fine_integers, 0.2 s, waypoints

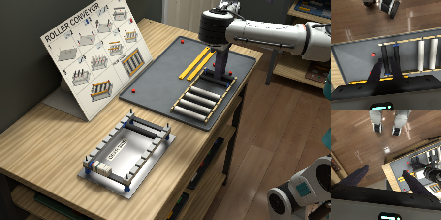R 440 33 1103, 0 0 -100, 0 100 0, 128. L 448 270 843, 0 0 -100, -53 85 0, 30. Base. Camera -530 1118 1732, 65 -41 -64, -51 -86 4
43953,3285,110274,-4,-31415,-1,12800,44817,27024,84272,8650,-30184,48,2968,0,0,0

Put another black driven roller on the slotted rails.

43949,3288,110274,-3,-31415,0,12800,44818,27030,84308,8664,-30195,61,0,-27,-1,1
